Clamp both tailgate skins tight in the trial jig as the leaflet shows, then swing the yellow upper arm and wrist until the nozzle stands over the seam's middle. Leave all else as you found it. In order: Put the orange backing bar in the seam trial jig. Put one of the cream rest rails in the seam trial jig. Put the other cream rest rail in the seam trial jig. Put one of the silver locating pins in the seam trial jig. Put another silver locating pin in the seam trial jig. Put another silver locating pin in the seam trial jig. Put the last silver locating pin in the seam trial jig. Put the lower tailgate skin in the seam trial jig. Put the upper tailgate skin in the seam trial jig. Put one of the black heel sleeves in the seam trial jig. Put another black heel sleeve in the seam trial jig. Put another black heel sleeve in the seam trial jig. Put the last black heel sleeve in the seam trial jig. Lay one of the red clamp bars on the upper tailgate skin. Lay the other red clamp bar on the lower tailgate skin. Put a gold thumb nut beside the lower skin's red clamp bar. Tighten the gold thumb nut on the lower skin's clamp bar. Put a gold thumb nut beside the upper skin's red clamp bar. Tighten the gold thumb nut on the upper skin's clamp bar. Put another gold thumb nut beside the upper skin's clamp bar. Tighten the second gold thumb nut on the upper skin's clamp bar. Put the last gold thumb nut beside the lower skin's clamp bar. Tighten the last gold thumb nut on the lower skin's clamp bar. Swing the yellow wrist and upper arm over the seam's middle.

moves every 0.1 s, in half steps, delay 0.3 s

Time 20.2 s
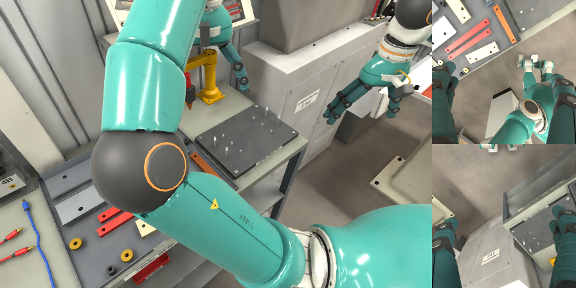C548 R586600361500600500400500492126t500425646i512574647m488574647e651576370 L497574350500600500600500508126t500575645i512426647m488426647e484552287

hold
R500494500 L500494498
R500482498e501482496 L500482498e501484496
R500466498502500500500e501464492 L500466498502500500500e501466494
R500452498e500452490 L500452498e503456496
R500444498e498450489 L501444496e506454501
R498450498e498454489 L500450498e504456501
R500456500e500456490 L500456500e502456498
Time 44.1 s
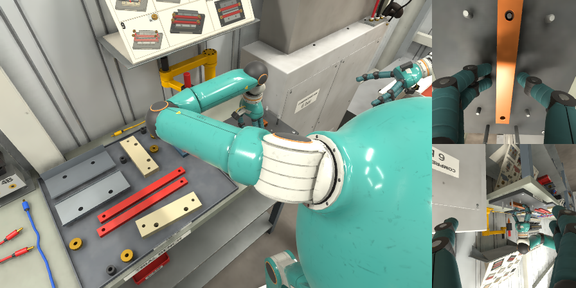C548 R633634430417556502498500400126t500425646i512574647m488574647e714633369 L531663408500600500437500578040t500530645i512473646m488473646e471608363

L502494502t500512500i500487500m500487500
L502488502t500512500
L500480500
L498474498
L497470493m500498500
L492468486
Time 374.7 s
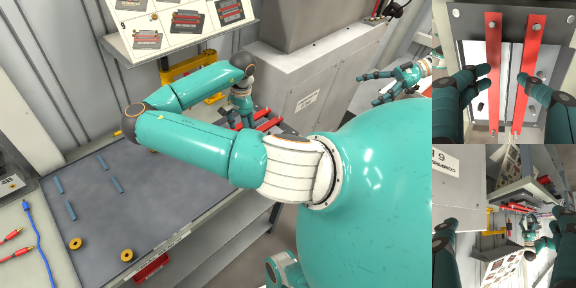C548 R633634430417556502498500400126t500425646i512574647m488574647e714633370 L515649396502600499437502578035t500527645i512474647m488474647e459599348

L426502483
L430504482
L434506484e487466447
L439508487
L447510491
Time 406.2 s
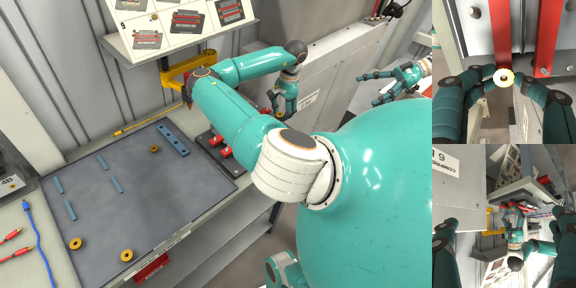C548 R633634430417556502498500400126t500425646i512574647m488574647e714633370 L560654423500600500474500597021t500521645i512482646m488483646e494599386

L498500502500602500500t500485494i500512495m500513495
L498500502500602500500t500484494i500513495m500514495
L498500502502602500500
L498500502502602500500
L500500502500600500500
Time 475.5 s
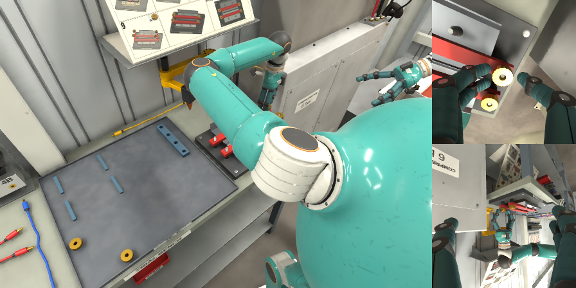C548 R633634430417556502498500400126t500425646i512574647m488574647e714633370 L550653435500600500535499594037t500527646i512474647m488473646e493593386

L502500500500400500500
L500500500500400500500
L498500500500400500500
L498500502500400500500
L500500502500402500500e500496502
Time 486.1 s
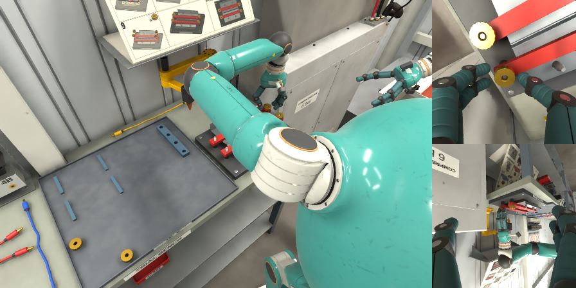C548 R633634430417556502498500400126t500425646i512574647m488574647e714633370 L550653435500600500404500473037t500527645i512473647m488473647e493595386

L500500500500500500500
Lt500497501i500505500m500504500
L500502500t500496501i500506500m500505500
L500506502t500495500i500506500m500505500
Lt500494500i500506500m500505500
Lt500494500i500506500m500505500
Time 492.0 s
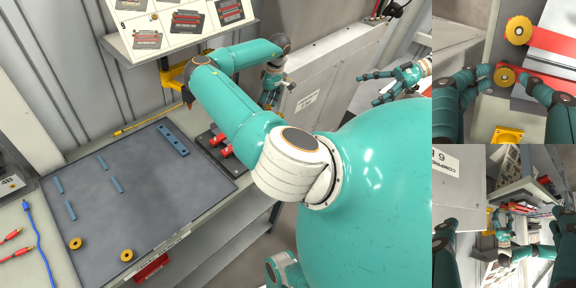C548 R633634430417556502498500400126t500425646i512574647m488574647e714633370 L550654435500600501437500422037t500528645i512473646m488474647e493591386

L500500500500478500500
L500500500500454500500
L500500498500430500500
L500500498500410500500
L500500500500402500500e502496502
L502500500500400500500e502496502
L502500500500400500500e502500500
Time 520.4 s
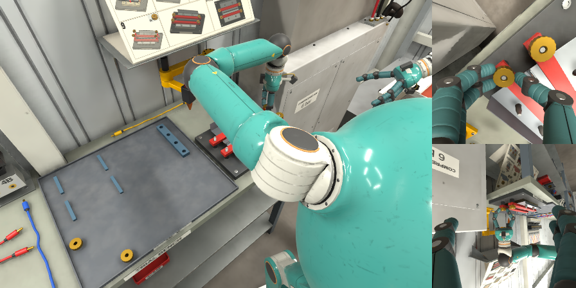C548 R633634430417556502498500400126t500425646i512574647m488574647e714633370 L550655435500600500493500400026t500523645i512479647m488481646e493591386

Lt500501500
hold
Lm500499500
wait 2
L500498500
L500494500
L502490500
L502486500
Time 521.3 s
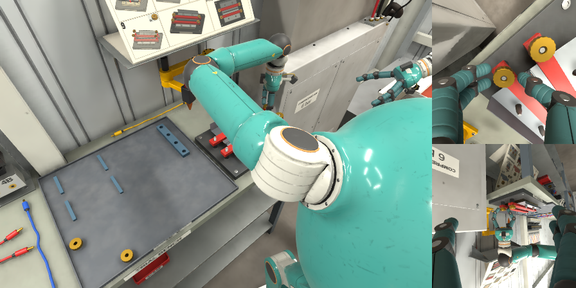C548 R633634430417556502498500400126t500425646i512574647m488574647e714633370 L550654434500600500493500400036t500528645i512474647m488474646e493591386

L502486498
L503486496
L503488494
L505490493
L508494491500498500500
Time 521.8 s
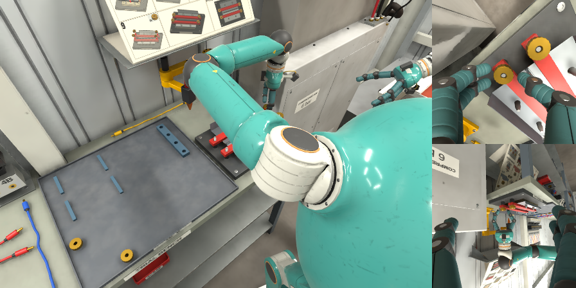C548 R633634430417556502498500400126t500425646i512574647m488574647e714633370 L550651434500600500493500400036t500528645i512474647m488474646e493590386

L510496488500494500500
L513498484500490500500
L516498480500486500500
L518498479500480500500
L520500477500478500500
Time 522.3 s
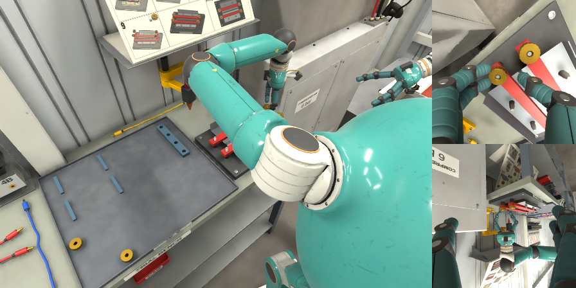C548 R633634430417556502498500400126t500425646i512574647m488574647e714633370 L553650431500600500497500400036t500528645i512474647m488474646e493589386

L518502477500480500500
L516502476500482500500
L511502482500488500500
L508504487500492500500
L505508493
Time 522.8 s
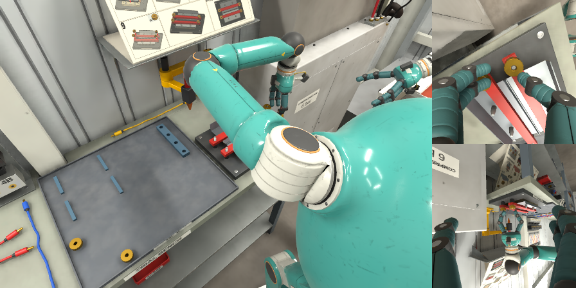C548 R633634430417556502498500400126t500425646i512574647m488574647e714633370 L558650425500600500515500401036t500528645i512474647m488474646e494589386

L505508495
L503508496
L502510498
L500510500
L500510502
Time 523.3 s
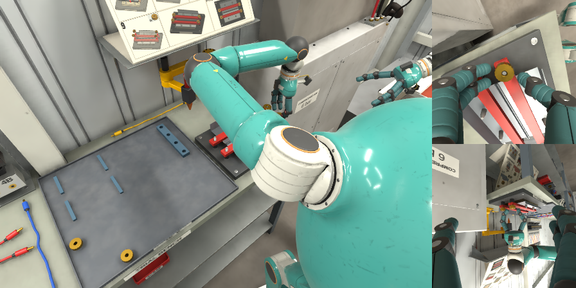C548 R633634430417556502498500400126t500425646i512574647m488574647e714633370 L559652423500600500519500402036t500528645i512474647m488474646e494590386

L498508500
L498508498
L500506500
hold
hold
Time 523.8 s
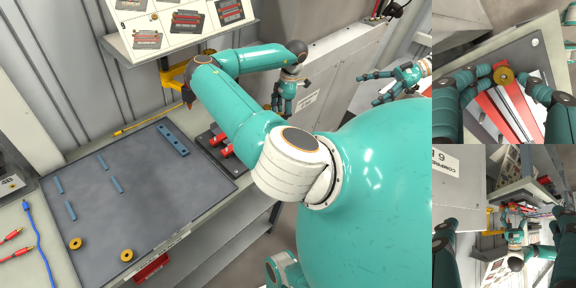C548 R633634430417556502498500400126t500425646i512574647m488574647e714633370 L559654423500600500519500402036t500528645i512474647m488474646e494591386

hold
L500502498t500495500i500505500m500505500
hold
Lt500495500i500505500
Lt500495500i500505500m500505500
Lt500495500i500505500m500505500
Lt500495500i500505500m500505500
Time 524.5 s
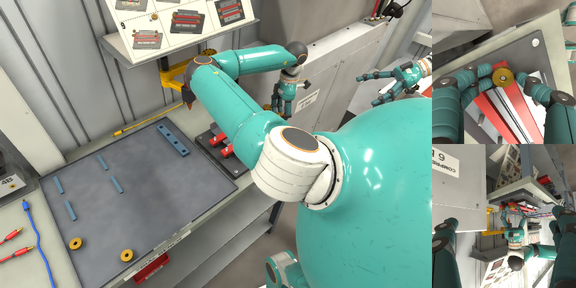C548 R633634430417556502498500400126t500425646i512574647m488574647e714633370 L559655422500600500519500402028t500523645i512478647m488478646e494592386

Lt500494498i500505499m500504499
Lt500481492i500514495m500514495
Lt500470484i500523490m500523490
Lt500468482i500526488m500526488
Lt500467482i500526488m500527488
Lt500468482
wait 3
L500498500500504500500
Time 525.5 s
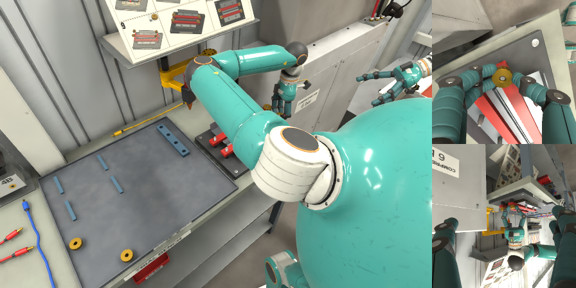C548 R633634430417556502498500400126t500425646i512574647m488574647e714633370 L559655422500600501519501402019t500518645i512483646m488482646e494592386

L502498500500508500500
L502498500500514500500
L502498502500518500500
L500498502500520500500
L500498502500522500500
L500498502500518500500
L502498502498514500500
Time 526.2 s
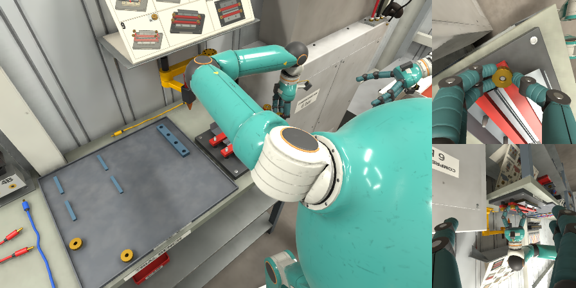C548 R633634430417556502498500400126t500425646i512574647m488574647e714633370 L559655422500600501508501400019t500519645i512483646m488482646e494592386

hold
hold
L502498500500506498500
L502498500502510498500
L502498500500514500500
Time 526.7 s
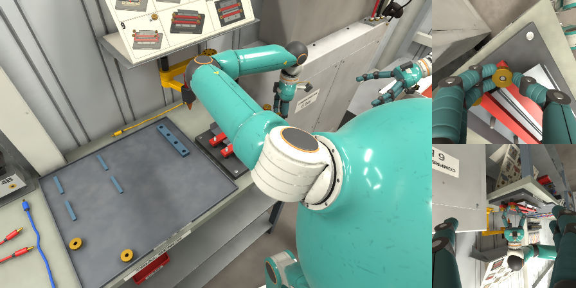C548 R633634430417556502498500400126t500425646i512574647m488574647e714633370 L559655422500600500498500400019t500519645i512482646m488482646e494592386

L502498500500516500500
L504498501500516500500
L504498501500512500500
Li500527487m500523489
hold
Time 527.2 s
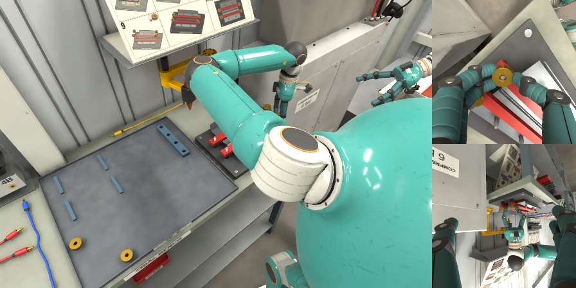C548 R633634430417556502498500400126t500425646i512574647m488574647e714633370 L559655422500600500488500401019t500519645i512482646m488484646e494591386

hold
Lt500483493i500515495m500512495
Lt500501500i500501500m500501500
Lt500502500i500499500m500499500
L504500499t500502500i500497500m500497500
Lt500502500i500496500m500496500
Lt500505500i500494500m500492500
Lt500506500m500492500
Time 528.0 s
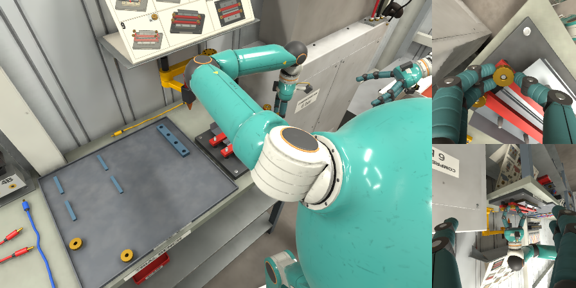C548 R633634430417556502498500400126t500425646i512574647m488574647e714633370 L559655423500600500485500401025t500522645i512479647m488481646e494591386

Lt500504500
L500500500m500498500
hold
hold
hold
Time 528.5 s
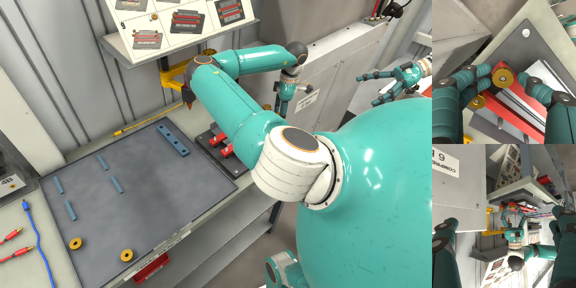C548 R633634430417556502498500400126t500425646i512574647m488574647e714633370 L559655422500600500484500401036t500527645i512474647m488474647e494591386

L500498500
L500494500
L500490500
L500486500
L496484499500498500500
L492482499500494500500
L485484495500488500500
L479486492500482500500
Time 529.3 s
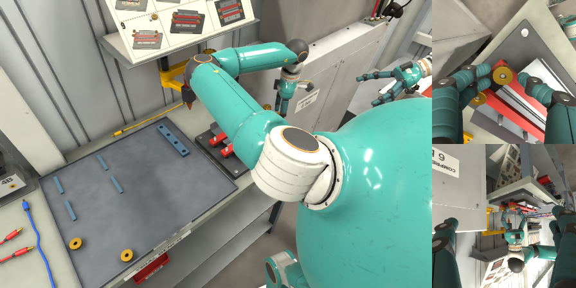C548 R633634430417556502498500400126t500425646i512574647m488574647e714633370 L559652422500600500485500401036t500527645i512474647m488474647e494590386

L471490489500476500500
L470496487498474500500
L468496484498472500500
L467496482500472500500
L465496480500470500500
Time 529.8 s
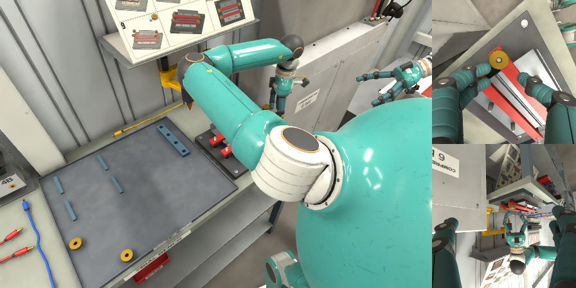C548 R633634430417556502498500400126t500425646i512574647m488574647e714633370 L553649420500600500503500400036t500527645i512474647m488474647e488588383

L461496477500468500500e464488473
L459498477500466500500
L460500475500466500500
L458500474498466500500
L456502474498466500500
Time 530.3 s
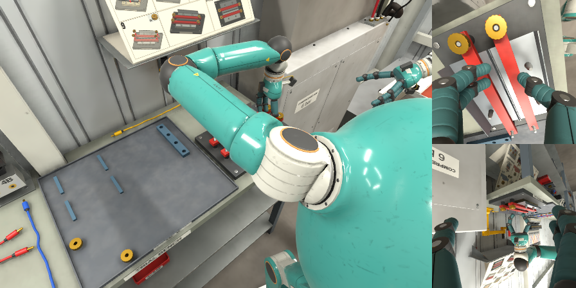C548 R633634430417556501498500400126t500425646i512574647m488574647e714633370 L543648414500600500532500405036t500527645i512474647m488474647e479586376

L455502476500466500500
L455500476500466500500
L455500476500466500500
L453502476500466500500
L453502476500466500500
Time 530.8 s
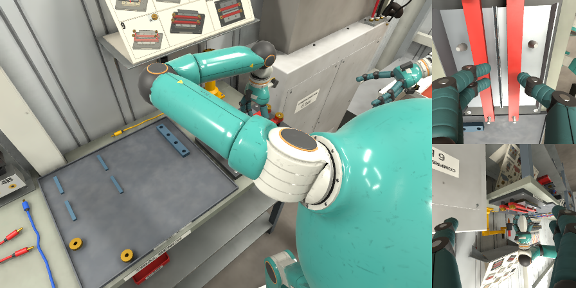C548 R633634430417556502498500400126t500425646i512574647m488574647e714633370 L531648407501600500561500421036t500527645i512474647m488474647e469585365

L453502476500466500500
L455502476498466500500
L457500476498468500500
L457498476500466502500e480482454
L458498474500466502500e482480454
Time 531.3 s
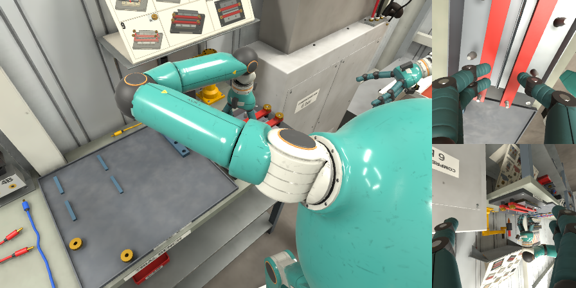C548 R633634430417556502498500400126t500425646i512574647m488574647e714633370 L519648400501600500583500445036t500527645i512474647m488474647e461583352

L457500476500466500500
L456504474498466500500
L456498474500466500500
L458502472500466500500
L460502473500466500500
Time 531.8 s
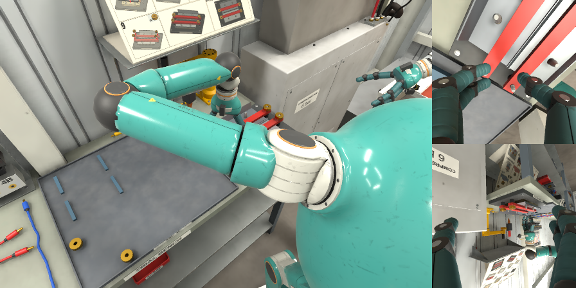C548 R633634430417556502498500400126t500425646i512574647m488574647e714633370 L506648392500600500597500477036t500527645i512474647m488474647e456579339

L460500473500466500500
L460500473500466500500
L460504471500464500500
L462504471500464500500
L462502471500464500500
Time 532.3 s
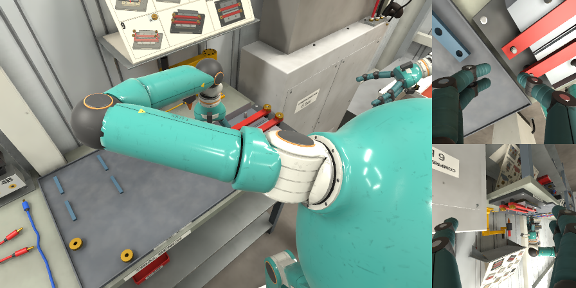C548 R633634430417556502498500400126t500425646i512574647m488574647e714633370 L495648384500600501599500510036t500527645i512474647m488474647e453575325

L462500473500466500500
L462502471500466500500
L462502473500464500500
L460504471498464502500
L460504473498466500500
